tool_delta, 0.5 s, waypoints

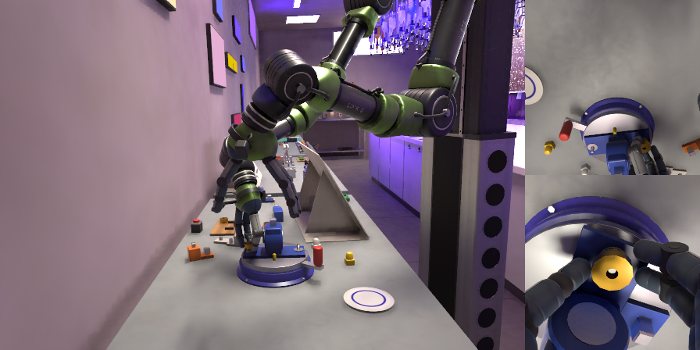R -45 343 929, 0 100 -1, -42 1 91, 32, tips 0 -25 146, 12 24 146, -12 24 146. L -21 182 683, 0 100 0, -96 0 28, 126, tips 0 75 145, 12 -74 147, -12 -74 147. Base. Camera 415, -1 18 98, 100 4 0

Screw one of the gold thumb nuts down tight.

R500500500500500500490t500503500i500491500m500493500 L500500500500500500500 B500500500
